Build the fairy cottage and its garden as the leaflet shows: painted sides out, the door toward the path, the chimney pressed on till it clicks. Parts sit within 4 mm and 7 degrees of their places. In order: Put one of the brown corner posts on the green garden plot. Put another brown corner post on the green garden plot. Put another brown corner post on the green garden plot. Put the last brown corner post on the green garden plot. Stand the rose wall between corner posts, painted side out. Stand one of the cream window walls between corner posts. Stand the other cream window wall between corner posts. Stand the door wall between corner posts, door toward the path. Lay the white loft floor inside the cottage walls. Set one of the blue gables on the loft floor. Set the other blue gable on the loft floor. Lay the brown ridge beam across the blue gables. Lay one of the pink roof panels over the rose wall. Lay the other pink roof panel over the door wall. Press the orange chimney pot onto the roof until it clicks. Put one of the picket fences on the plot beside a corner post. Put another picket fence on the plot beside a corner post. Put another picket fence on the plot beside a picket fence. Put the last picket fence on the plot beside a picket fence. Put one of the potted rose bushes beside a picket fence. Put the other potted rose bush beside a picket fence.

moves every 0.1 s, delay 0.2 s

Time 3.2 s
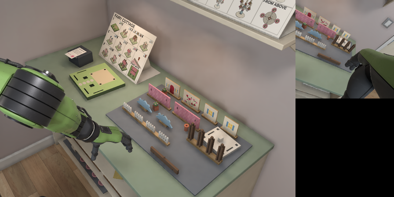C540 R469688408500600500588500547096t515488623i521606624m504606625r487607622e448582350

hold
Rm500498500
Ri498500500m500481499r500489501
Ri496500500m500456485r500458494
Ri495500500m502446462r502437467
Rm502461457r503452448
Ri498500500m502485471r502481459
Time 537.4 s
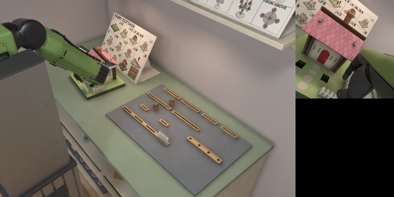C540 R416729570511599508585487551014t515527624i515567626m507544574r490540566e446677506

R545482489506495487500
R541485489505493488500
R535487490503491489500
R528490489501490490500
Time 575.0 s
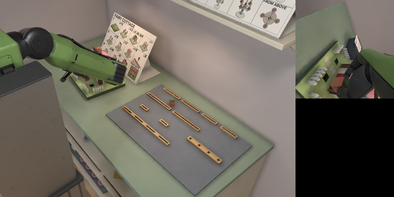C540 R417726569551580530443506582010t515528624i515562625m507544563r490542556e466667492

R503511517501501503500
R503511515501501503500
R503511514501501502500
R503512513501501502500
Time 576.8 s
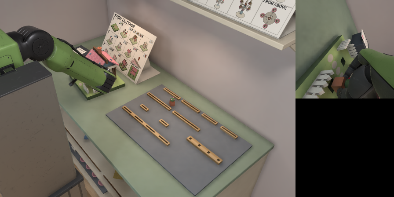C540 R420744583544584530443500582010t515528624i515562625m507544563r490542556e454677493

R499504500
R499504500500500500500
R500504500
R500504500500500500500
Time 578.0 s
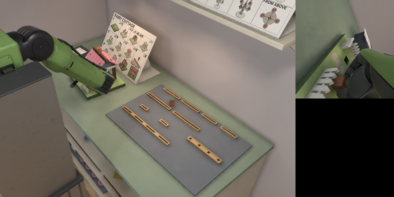C540 R420747582544584530443501582010t515528624i515562625m507544563r490542556e452679492

R500504500
R500504500
R500503500
hold
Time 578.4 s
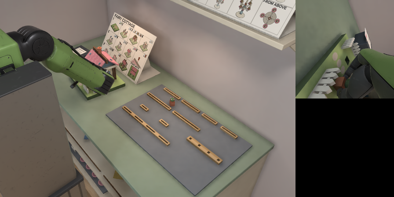C540 R420748583543585530443500582011t515528624i515562625m507545562r489543556e452679492

hold
hold
Rt500506499i501494499
Rt500499500i500499500
Rt500499500i500501500
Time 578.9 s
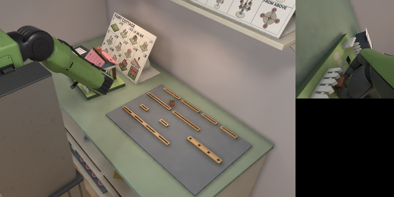C540 R420749583543585530443501582011t515528624i515562625m507545562r489543556e451679492

Rt500497500i500503500
Rt500497500i500504500
Rt500494500i500508500m500500502r500499502
Rt500496500i500509500m500498507r501498506
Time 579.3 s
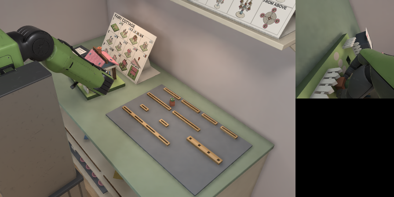C540 R420749583543585530443501582014t515526624i515564626m507545562r489543556e451679492

Rm500498507r501497507
Ri500502500m500499507r500498506
Ri500499500m500500505r500499504
R499497500
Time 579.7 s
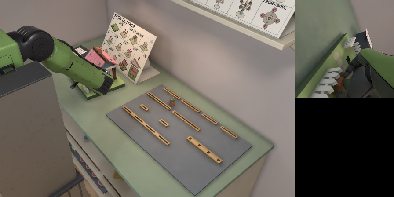C540 R420749583543585530443501582022t515521624i515574625m507543568r490541561e451679492

R499490500501501500500m500500502
R500484499r500500501
R500480499502501500500
R500478498502500499500t501495500i500505500
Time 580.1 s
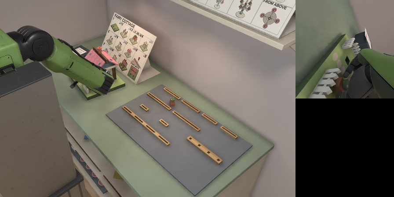C540 R420747583544585530443500582022t515521624i515573625m507543573r490540565e452679492

R499477497502500499500
R497478493501500498500t500496500i500503500
R495480487500499497500
R495480478499498496500
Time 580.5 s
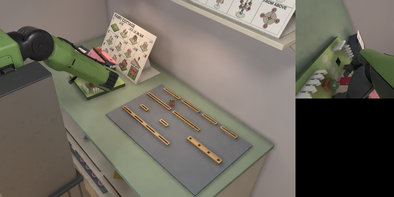C540 R420738582544584532444498583028t515517624i515577626m507543574r490540566e458674493

R496478469498497495500
R507481465497499494500
R524489465496503492500
R539498471496507491500
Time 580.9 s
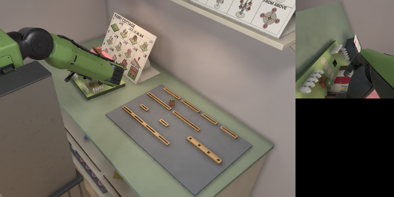C540 R418729573548581533441502581029t515516624i515577626m507543574r490540566e464668493

R548504479497509490500
R553506488498510490500
R555506493500510491500
R554506500501509493500
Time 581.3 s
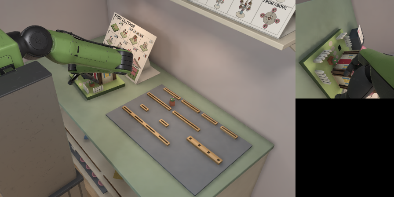C540 R433726561560576525448513585029t515516624i515577626m507543574r490540566e475653495

R552507508502508495500
R546510516502507500500
R534514522502504505500
R521516525502501509500
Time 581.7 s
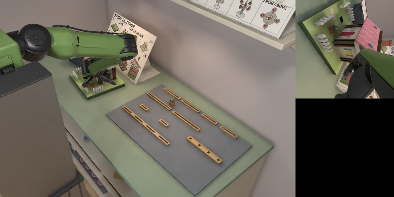C540 R456728561570569517462516591029t515516624i515577626m507543574r490540566e478640499

R513516524502500511500
R508513521502499510500
R505511517502498509500
R503508514501498507500
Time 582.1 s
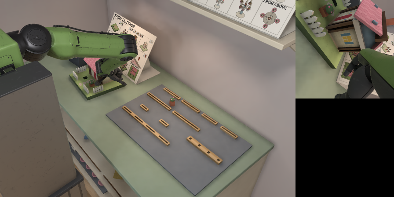C540 R467735571562576517463510593029t515516624i515577626m507543574r490540566e478643498

R503506509501499505500
R501503506501499503500
R500501503
R500500501
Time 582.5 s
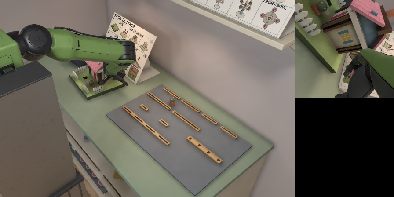C540 R469739576554582519461504592029t515516624i515577626m507543574r490540566e477647497

hold
hold
R499500500 B496500494
B486500480
B473501462
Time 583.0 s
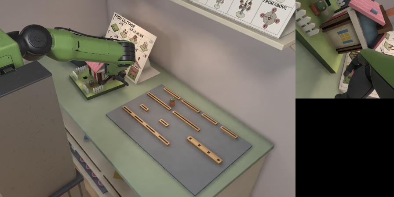C540 R469740577553583520460503592029t515516624i515577626m507543574r490540566e476648497

R504499497 B464502450
R505498496 B464502451
B471501463
R496499502500500500500 B485500481
